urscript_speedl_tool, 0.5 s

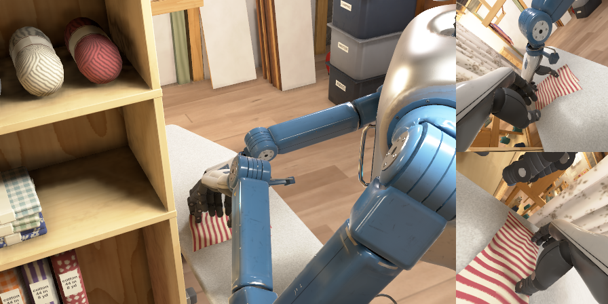R -76 1129 1404, -4 98 17, -99 -1 -17, 121, tips 21 -5 176, 30 137 178, 5 137 178, -18 138 172, -39 136 151. L -45 998 1229, -16 99 5, 32 10 -94, 24, tips 21 -44 176, 30 -89 178, 5 -89 178, -17 -90 173, -39 -92 155. Camera 2028, -3 54 84, 100 5 0

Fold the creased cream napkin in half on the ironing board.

speedl(in_tool([-0.030, 0.002, 0.003, 0.03, 0.00, 0.05]), a=5) # right
rq_move(32) # right
set_thumb([-0.001, 0.002, 0.002]) # right
set_index([0.000, 0.000, 0.000]) # right
set_middle([0.000, 0.000, 0.000]) # right
set_ring([0.000, 0.000, 0.000]) # right
set_little([0.000, 0.000, 0.000]) # right
speedl(in_tool([0.000, 0.000, 0.000, 0.00, 0.00, 0.00]), a=5) # left
rq_move(211) # left
set_thumb([0.000, 0.000, 0.000]) # left
set_index([0.000, 0.000, 0.000]) # left
set_middle([0.000, 0.000, 0.000]) # left
set_ring([0.000, 0.000, 0.000]) # left
set_little([0.000, 0.000, 0.000]) # left
